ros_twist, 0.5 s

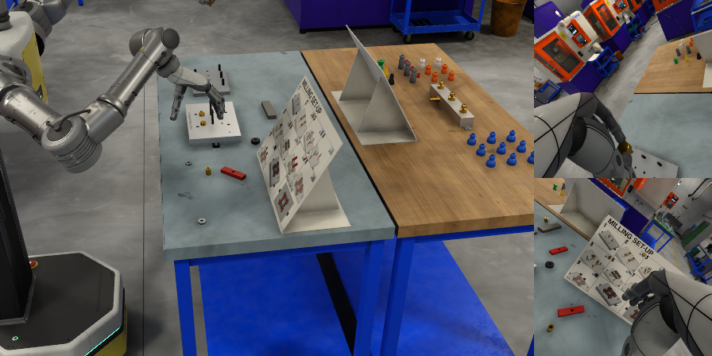R 580 -301 261, 0 0 -100, 100 0 0, 104, tips 9 -10 133, 25 112 135, 7 113 135, -11 113 131. L 678 310 371, 3 4 -100, -65 -76 -5, 6, tips 17 -35 122, 19 -67 124, 7 -48 70, -11 -45 62. Base. Camera 514 -1835 1035, 14 83 -54, 99 -17 0

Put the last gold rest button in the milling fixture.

right_twist: {linear: {x: 0.000, y: -0.001, z: -0.001}, angular: {x: 0.00, y: 0.00, z: 0.00}}
right_gripper: {position: 0.104}
right_thumb: {thumb_x: 0.000, thumb_y: 0.000, thumb_z: 0.000}
right_index: {index_x: 0.000, index_y: 0.000, index_z: 0.000}
right_middle: {middle_x: 0.000, middle_y: 0.000, middle_z: 0.000}
right_ring: {ring_x: 0.000, ring_y: 0.000, ring_z: 0.000}
left_twist: {linear: {x: 0.005, y: -0.289, z: -0.069}, angular: {x: 0.00, y: 0.00, z: -0.14}}
left_gripper: {position: 0.000}
left_thumb: {thumb_x: 0.000, thumb_y: 0.000, thumb_z: 0.000}
left_index: {index_x: 0.000, index_y: 0.000, index_z: 0.000}
left_middle: {middle_x: 0.000, middle_y: 0.000, middle_z: 0.000}
left_ring: {ring_x: 0.000, ring_y: 0.000, ring_z: 0.000}
cmd_vel: {linear: {x: 0.000, y: 0.000}, angular: {z: 0.000}}
